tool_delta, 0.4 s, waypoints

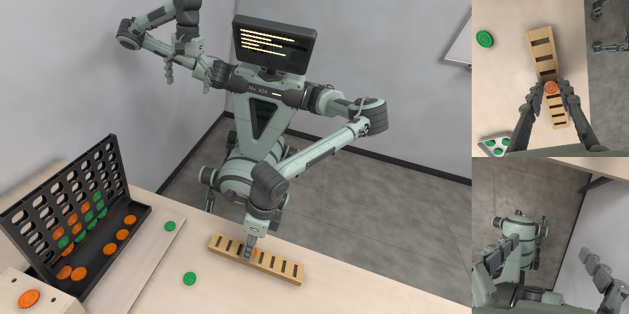R -116 350 762, 0 100 0, -95 0 33, 116. L 104 569 337, 0 100 0, 33 0 95, 31. Camera 616, 8 63 77, 99 -12 0

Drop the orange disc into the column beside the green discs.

R500500500 L538492348499542500497
